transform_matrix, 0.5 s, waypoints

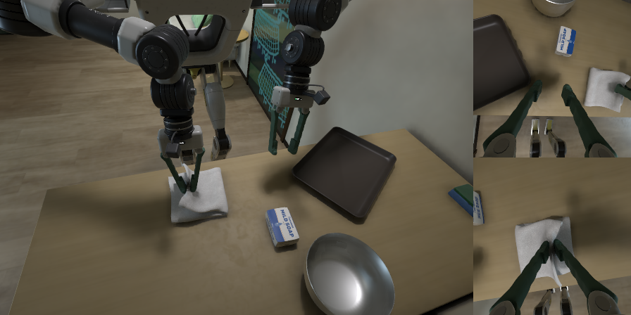R 680 -140 926, 31 -1 -95, -5 -100 -1, 6. L 662 131 992, 37 -15 -92, -5 -99 14, 45. Camera 1045 -147 1429, -64 24 -73, 28 96 7
right matrix: 0.948 -0.055 0.314 0.680 -0.054 -0.998 -0.010 -0.140 0.314 -0.008 -0.949 0.926; gripper: 0.006
left matrix: 0.928 -0.046 0.369 0.662 0.011 -0.989 -0.150 0.131 0.372 0.144 -0.917 0.992; gripper: 0.045

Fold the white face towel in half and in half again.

right matrix: 0.949 -0.054 0.312 0.682 -0.052 -0.999 -0.013 -0.107 0.312 -0.004 -0.950 0.981; gripper: 0.004
left matrix: 0.928 -0.046 0.369 0.662 0.011 -0.989 -0.151 0.130 0.372 0.144 -0.917 0.992
